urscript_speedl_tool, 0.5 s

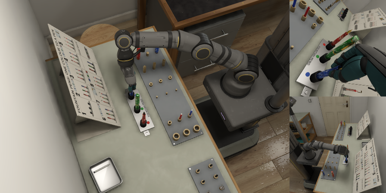R -18 1184 609, -1 100 1, 19 1 -98, 4, tips 13 30 105, 17 48 106, 3 46 105. Base. Camera 2148, 3 90 43, 100 -3 0

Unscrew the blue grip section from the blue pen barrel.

speedl(in_tool([0.000, 0.000, 0.000, 0.00, 0.00, 0.00]), a=5)
rq_move(232)
set_thumb([0.004, -0.028, 0.009])
set_index([0.001, 0.023, 0.007])
set_middle([-0.002, 0.011, 0.003])
set_base([0.000, 0.000, 0.000])
